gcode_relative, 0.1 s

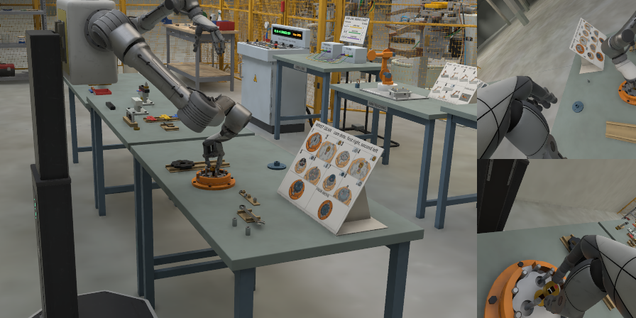R 468 -137 71, 0 1 -100, -50 86 1, 12, tips 15 30 134, 17 68 136, 7 48 71, -11 45 63. L 568 211 467, 0 0 -100, -64 77 0, 104, tips 9 10 133, 25 -112 135, 6 -113 135, -11 -113 131. Base. Camera -314 -2210 743, 38 88 -28, 92 -39 2

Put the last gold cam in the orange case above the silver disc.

T1 G91 G1 X0.1 Y0.7 Z-0.9 A-0.7 B-0.2 C0.0 S0.0
